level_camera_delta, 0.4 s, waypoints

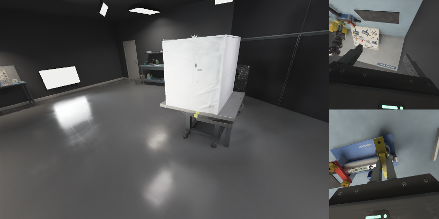R -532 661 -905, 0 100 0, -82 0 57, 13. L 179 475 -937, -71 45 -54, 61 0 -79, 110. Base. Camera 746, -3 41 91, 100 6 0

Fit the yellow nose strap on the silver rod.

R501514500500500500487 L500500501 B500500500
